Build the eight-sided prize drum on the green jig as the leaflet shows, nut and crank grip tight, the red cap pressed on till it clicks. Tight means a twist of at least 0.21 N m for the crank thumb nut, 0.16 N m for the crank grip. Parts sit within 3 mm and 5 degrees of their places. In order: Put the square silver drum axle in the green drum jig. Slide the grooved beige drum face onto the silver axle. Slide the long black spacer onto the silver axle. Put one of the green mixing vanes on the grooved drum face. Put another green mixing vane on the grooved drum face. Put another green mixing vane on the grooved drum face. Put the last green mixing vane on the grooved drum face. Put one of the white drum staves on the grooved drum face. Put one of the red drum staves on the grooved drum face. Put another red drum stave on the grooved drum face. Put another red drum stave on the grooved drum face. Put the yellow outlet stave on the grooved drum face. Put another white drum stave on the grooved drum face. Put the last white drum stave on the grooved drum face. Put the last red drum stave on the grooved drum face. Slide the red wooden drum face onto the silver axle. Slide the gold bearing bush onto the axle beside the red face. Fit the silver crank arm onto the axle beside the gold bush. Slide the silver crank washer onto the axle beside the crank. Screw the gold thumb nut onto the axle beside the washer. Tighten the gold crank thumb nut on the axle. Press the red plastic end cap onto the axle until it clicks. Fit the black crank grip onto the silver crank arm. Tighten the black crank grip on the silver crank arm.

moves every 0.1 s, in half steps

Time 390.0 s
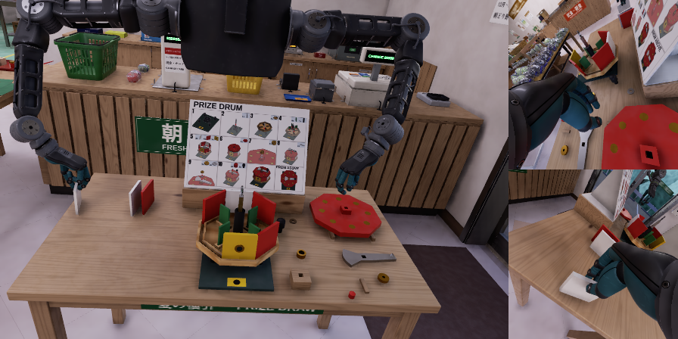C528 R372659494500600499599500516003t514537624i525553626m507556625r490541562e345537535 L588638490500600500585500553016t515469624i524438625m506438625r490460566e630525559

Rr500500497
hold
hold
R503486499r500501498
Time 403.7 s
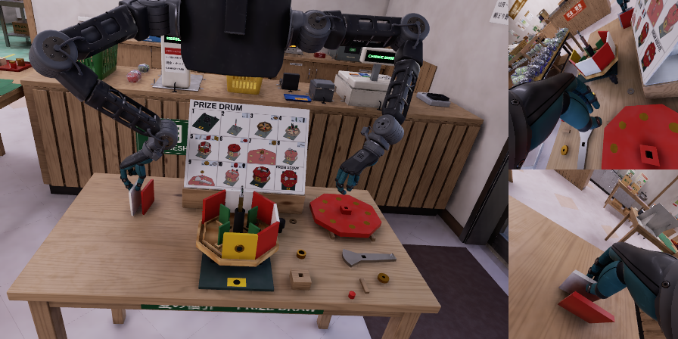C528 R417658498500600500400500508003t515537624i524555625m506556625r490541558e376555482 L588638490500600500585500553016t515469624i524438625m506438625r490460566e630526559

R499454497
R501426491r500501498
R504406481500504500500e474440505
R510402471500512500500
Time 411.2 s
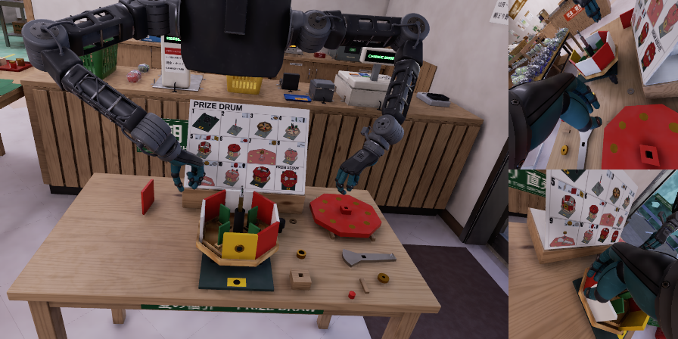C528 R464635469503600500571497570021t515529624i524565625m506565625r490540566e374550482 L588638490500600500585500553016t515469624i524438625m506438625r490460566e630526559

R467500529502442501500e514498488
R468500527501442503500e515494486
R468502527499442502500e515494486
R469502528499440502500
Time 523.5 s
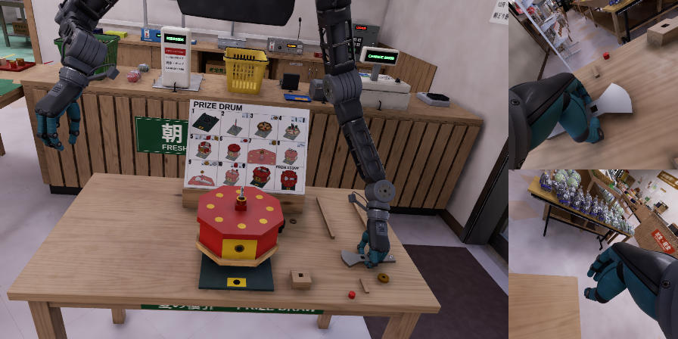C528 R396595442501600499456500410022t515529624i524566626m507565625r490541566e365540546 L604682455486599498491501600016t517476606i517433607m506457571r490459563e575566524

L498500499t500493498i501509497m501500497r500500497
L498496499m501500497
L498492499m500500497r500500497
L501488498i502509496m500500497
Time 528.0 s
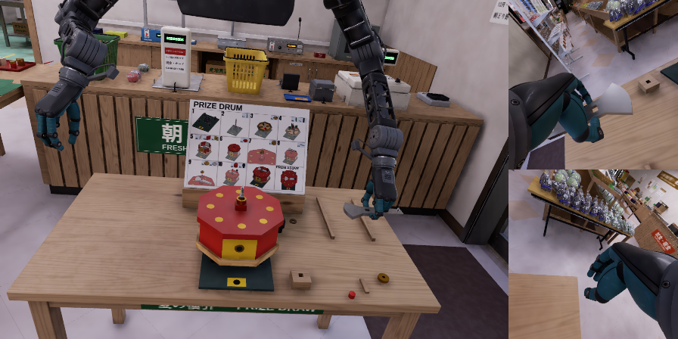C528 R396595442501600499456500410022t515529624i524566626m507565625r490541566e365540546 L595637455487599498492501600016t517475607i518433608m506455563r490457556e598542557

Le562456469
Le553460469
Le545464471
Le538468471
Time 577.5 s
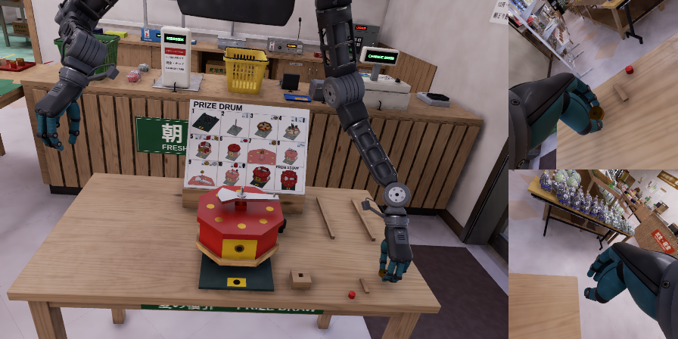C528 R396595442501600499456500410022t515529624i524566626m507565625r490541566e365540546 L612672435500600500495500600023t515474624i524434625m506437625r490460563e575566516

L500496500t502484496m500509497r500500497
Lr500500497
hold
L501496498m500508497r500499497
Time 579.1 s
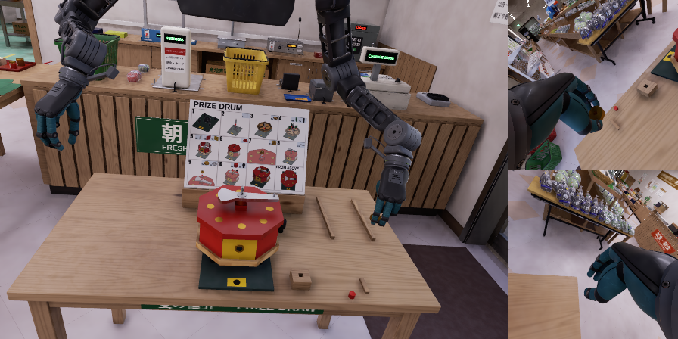C528 R396595442501600499456500410022t515529624i524566626m507565625r490541566e365540546 L592627440499600499530501595023t515474624i524435625m506438625r490458556e577560547

L393456521501530503500
L390462521499530502500
L389470523499530502500e487496522
L390474521500530504500e486498515
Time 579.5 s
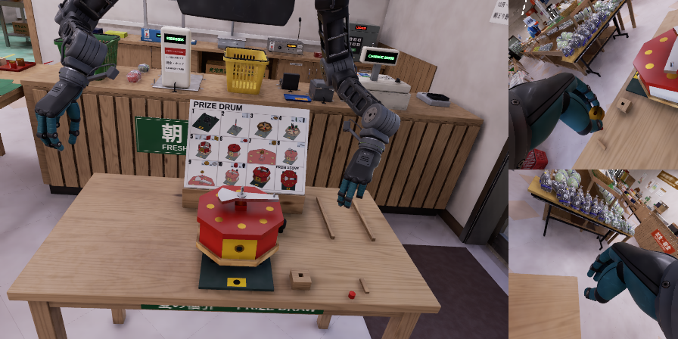C528 R396596442501600499456500410022t515529624i524566626m507565625r490541566e365540546 L570619444499600499549501587023t515474624i524435625m506438625r490458556e575558553

L390476521501530503500e488500509
L387478522501530503500e490500506
L386484524501530503500e488504500
L386486524501530503500t503483496i498511497r500499499e489506496
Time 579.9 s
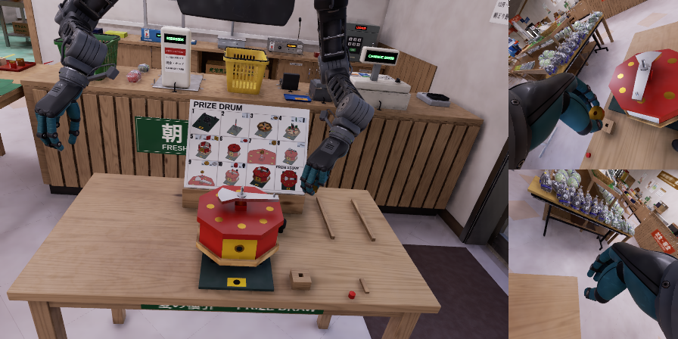C528 R396595442500600499456500410022t515529624i524566626m507565625r490541566e365540546 L547615449497600500566502575023t515474624i524435625m506438625r490458556e572558554

L387488522501530503500e484510491
L386490521501530503500e482512487
L386494521501528503500e481512484
L387500522499522502500e497510477
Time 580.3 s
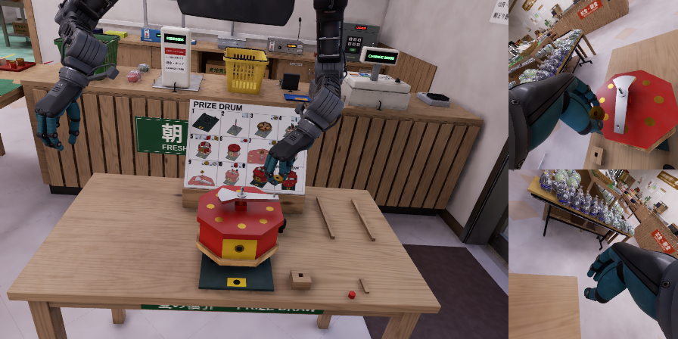C528 R396595442500600499456500410022t515529624i524566626m507565625r490541566e365540546 L524613453496600501580502560023t516475624i524435625m506438625r490457555e569560552

L396512523500514500500e490512482
L409524521e489510484
L436530514501502503500e498506483
L468530507e508502486
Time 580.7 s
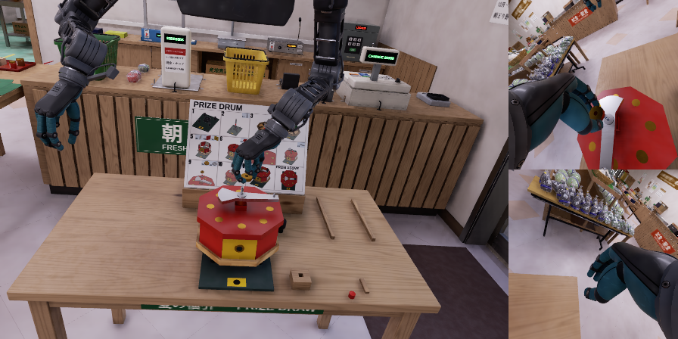C528 R396595442500600499456500410022t515529624i524566626m507565625r490541566e365540546 L505617457497600501584502555023t516475624i524435625m506438625r490457555e568562548

L493520500
hold
Lt502482495m500506498
L502500501
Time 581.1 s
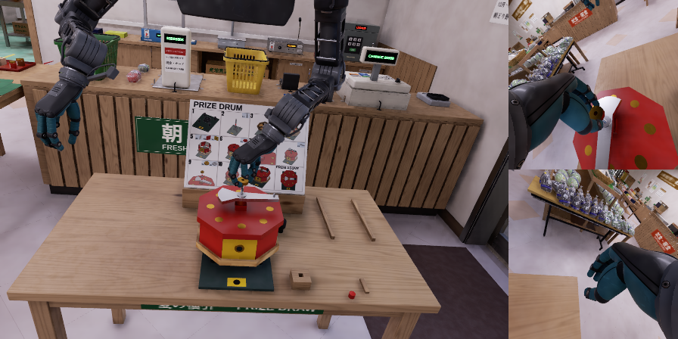C528 R396595442500600499456500410022t515529624i524566626m507565625r490541566e365540546 L504619457496600501584503554023t516475624i524435625m506438625r490457555e568562547

hold
hold
L501504498
L501508498497500501500
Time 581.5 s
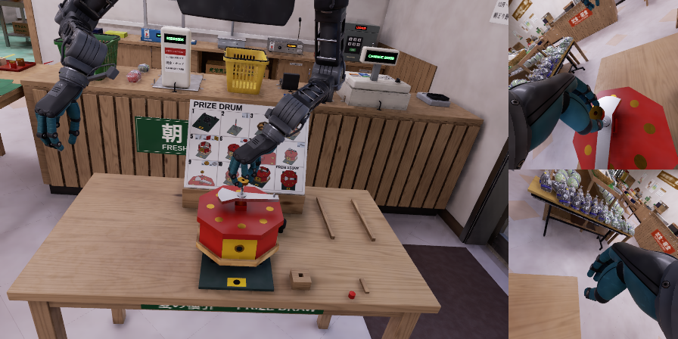C528 R396595442501600499456500410022t515529624i524566626m507565625r490541566e365540546 L505620457496600501584503554023t516474624i524435625m506438625r490457555e568562547

L500510500
L499510502
L498512499
L498514499
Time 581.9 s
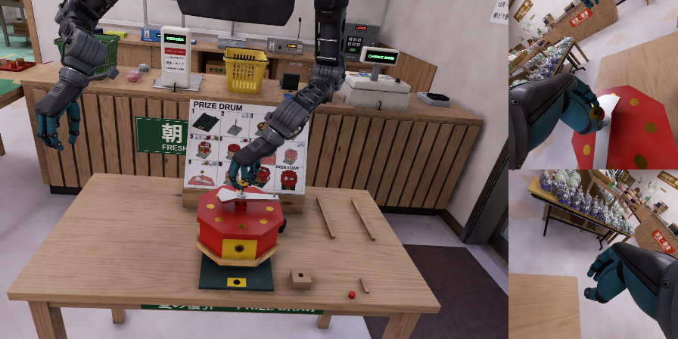C528 R396595442500600499456500410022t515529624i524566626m507565625r490541566e365540546 L504622457495600500584504554023t516474624i524435625m506438625r490457555e568562547

L500518500
L500520500
L500518500
L500516500
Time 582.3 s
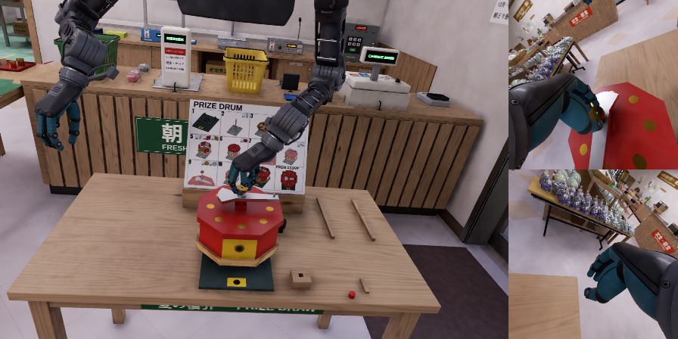C528 R396595442500600499456500410022t515529624i524566626m507565625r490541566e365540546 L504626457495600500584504554023t516474624i524435625m506438625r490457555e568563546

L500510500
hold
hold
L500502504499514495500t502484496i497510497
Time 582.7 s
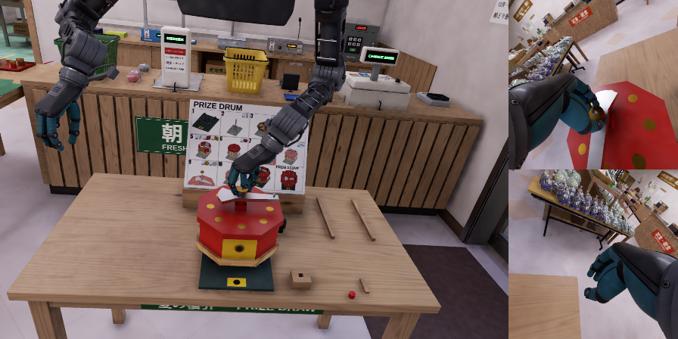C528 R396596442501600499456500410022t515529624i524566626m507565625r490541566e365540546 L505627457496600500584504554023t516474624i524435625m506438625r490457555e568563546

L499502506497534489500t502485496m500505498
L500502504498562492500t502486497i498509498e551506425
L501502503499586497500t501489498i499508498m500504499
L503502502501600498500t501488497m500504498e549502378
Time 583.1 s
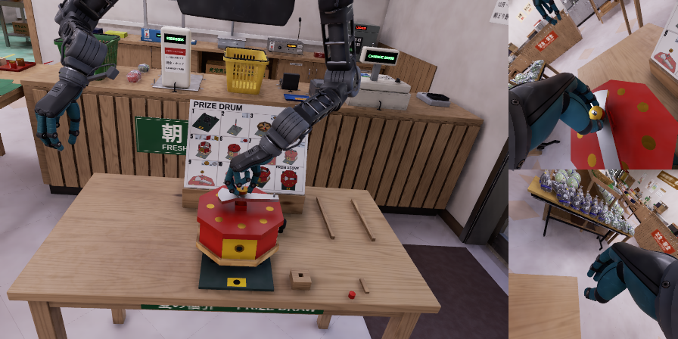C528 R396595442500600499456500410022t515529624i524566626m507565625r490541566e365540546 L504627457501600498600500510024t516474624i523434626m506437625r490457555e577564533

L503502502503606499500
L502502501502606501500
L504502500502606501500e485498387
L503502502501608498500
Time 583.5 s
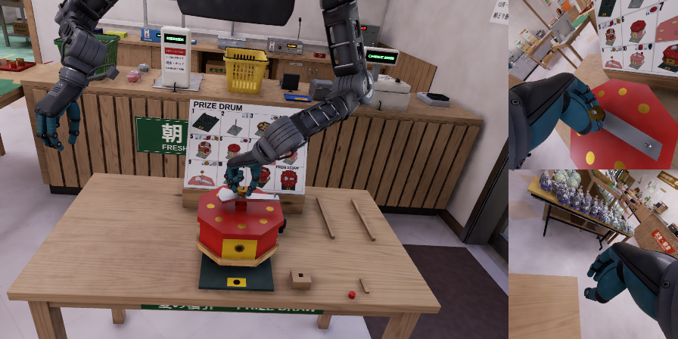C528 R396595442500600499456500410022t515529624i524566626m507565625r490541566e365540546 L505627457500600499581499441023t516474624i523434626m506437625r490457555e580563509

L502502501501608498500
L503502499501604498500
L503502499501598498500
L502502497501578498500
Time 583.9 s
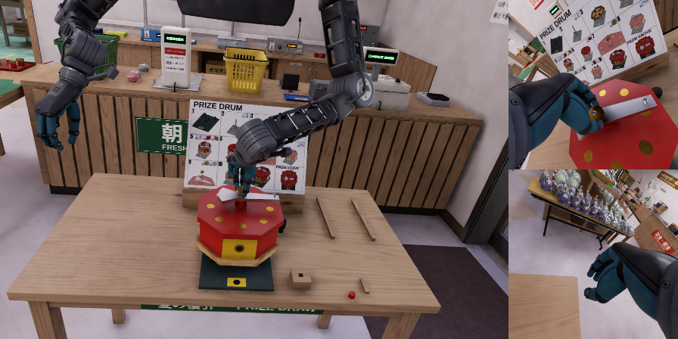C528 R396595442500600499456500410022t515529624i524566626m507565625r490541566e365540546 L505627458501600499523499403024t515474624i523434626m506437625r490457555e573561491

L502502497500554500500
L504502498500528500500
hold
hold
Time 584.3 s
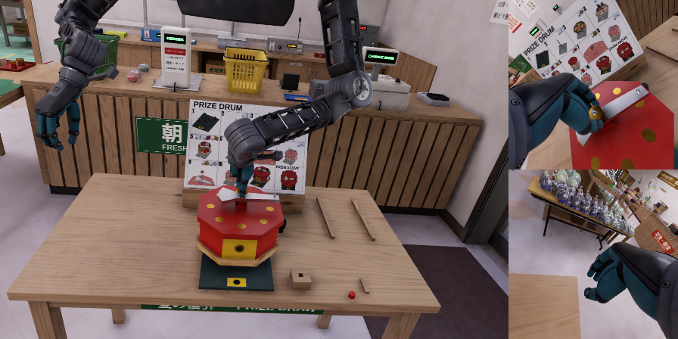C528 R396595442500600499456500410022t515529624i524566626m507565625r490541566e365540546 L505627457500600500506500400023t515474624i523434626m506437625r490457555e570560486

hold
hold
L499502497t501489498e508488482
Le517478468
Le519474465
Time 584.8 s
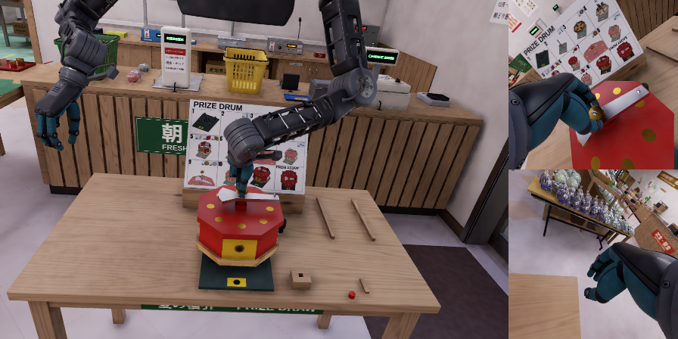C528 R396595442500600499456500410022t515529624i524566626m507565625r490541566e365540546 L505627457501600500506500400024t515474624i523434626m506437625r490457555e571558482

L502502497
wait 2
Lt500492498i499506498m500503499
Lt500498500i500502500m500501500
Lt500501500i500499500m500499500
Lt500504500i500497500m500497500
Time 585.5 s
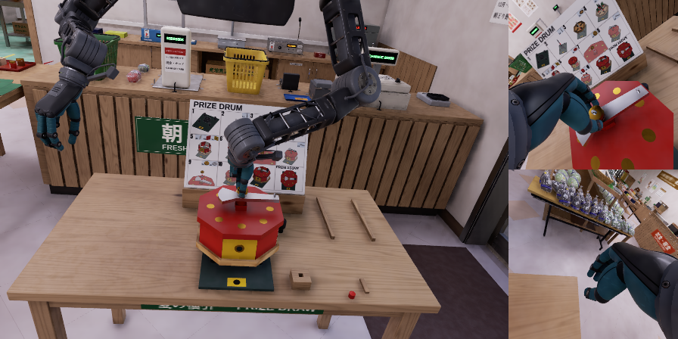C528 R396595442500600499456500410022t515529624i524566626m507565625r490541566e365540546 L505627457501600500506500400026t515475625i524432626m506435625r490457555e572556480

Lt500506500i500495500m500494500r500500501
Lt500504500i500495500m500492500r500502505
Lm501493500r500501505
Li500499500m501496500r500501505
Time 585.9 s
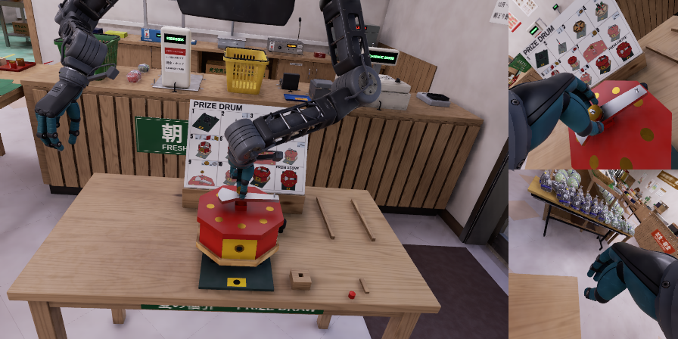C528 R396595442501600499456500410022t515529624i524566626m507565625r490541566e365540546 L505627457501600499506499400038t515479625i524427626m506427625r490458560e572556480

L499500502500496500500t500499500m501500500r500501505
L499498502500480500500r500501505
L502498501500456500500r500501504
L502498501500424500500
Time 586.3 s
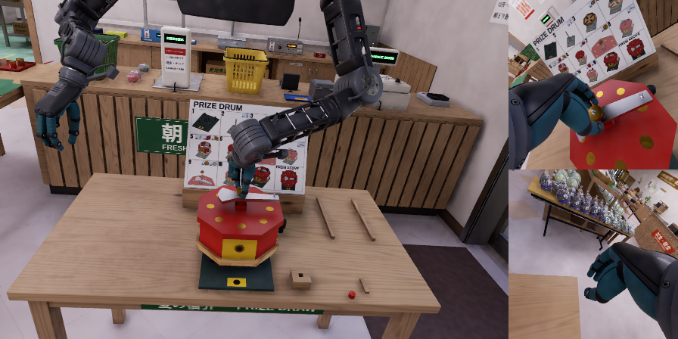C528 R396595442501600499456500410022t515529624i524566626m507565625r490541566e365540546 L505627457501600499526499403036t515479625i524427626m507427625r490460566e575557482

L502500501500400500500
L502500501500386500500
L502500501500382500500
L502500501499382502500
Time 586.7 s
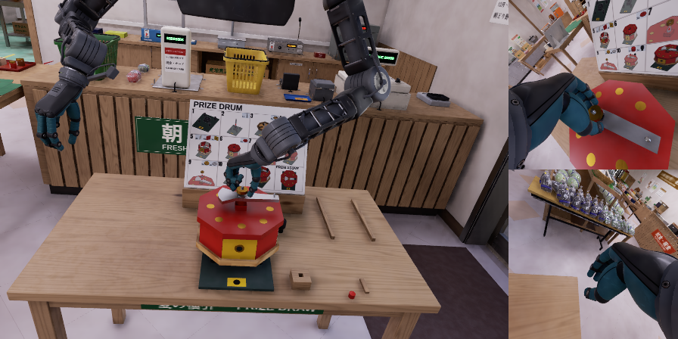C528 R396595442501600499456500410022t515529624i524566626m507565625r490541566e365540546 L505627457501600500587499451036t515479625i524427626m507427625r490460566e586558498

L499500502499382502500
L499500502498382499500
L497500501498382499500e493510630
L496500502497382501500
